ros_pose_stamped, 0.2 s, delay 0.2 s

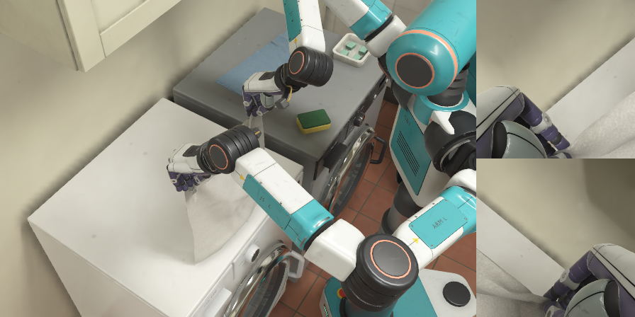R 406 -152 335, 5 -5 -100, 70 -71 7, 0, tips 17 49 117, 23 61 122, 4 56 122, -13 52 120, -28 55 107. L 581 19 335, 5 -5 -100, -70 71 -7, 0, tips 17 -40 122, 22 -52 120, 5 -48 123, -12 -48 120, -28 -50 106. Camera 612 713 1207, -12 -64 -76, -98 19 0
right_pose: {position: {x: 0.4060, y: -0.1518, z: 0.3346}, orientation: {x: 0.925, y: 0.379, z: 0.012, w: 0.032}}
right_gripper: {position: 0.0000}
right_thumb: {thumb_x: 0.0174, thumb_y: 0.0492, thumb_z: 0.1169}
right_index: {index_x: 0.0229, index_y: 0.0605, index_z: 0.1225}
right_middle: {middle_x: 0.0040, middle_y: 0.0556, middle_z: 0.1219}
right_ring: {ring_x: -0.0125, ring_y: 0.0523, ring_z: 0.1197}
right_little: {little_x: -0.0275, little_y: 0.0549, little_z: 0.1072}
left_pose: {position: {x: 0.5809, y: 0.0191, z: 0.3347}, orientation: {x: -0.379, y: 0.925, z: -0.031, w: 0.013}}
left_gripper: {position: 0.0000}
left_thumb: {thumb_x: 0.0166, thumb_y: -0.0401, thumb_z: 0.1217}
left_index: {index_x: 0.0222, index_y: -0.0524, index_z: 0.1204}
left_middle: {middle_x: 0.0051, middle_y: -0.0479, middle_z: 0.1233}
left_ring: {ring_x: -0.0124, ring_y: -0.0482, ring_z: 0.1199}
left_little: {little_x: -0.0278, little_y: -0.0502, little_z: 0.1060}

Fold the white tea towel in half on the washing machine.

right_pose: {position: {x: 0.4470, y: -0.1927, z: 0.2854}, orientation: {x: 0.922, y: 0.380, z: 0.030, w: 0.074}}
right_thumb: {thumb_x: 0.0189, thumb_y: 0.0671, thumb_z: 0.1067}
right_index: {index_x: 0.0202, index_y: 0.0410, index_z: 0.1158}
right_middle: {middle_x: 0.0042, middle_y: 0.0494, middle_z: 0.1191}
right_ring: {ring_x: -0.0126, ring_y: 0.0527, ring_z: 0.1197}
right_little: {little_x: -0.0274, little_y: 0.0549, little_z: 0.1073}
left_pose: {position: {x: 0.6209, y: -0.0215, z: 0.2851}, orientation: {x: -0.377, y: 0.923, z: -0.075, w: 0.031}}
left_thumb: {thumb_x: 0.0200, thumb_y: -0.0715, thumb_z: 0.1034}
left_index: {index_x: 0.0194, index_y: -0.0357, index_z: 0.1122}
left_middle: {middle_x: 0.0049, middle_y: -0.0372, middle_z: 0.1174}
left_little: {little_x: -0.0278, little_y: -0.0510, little_z: 0.1065}
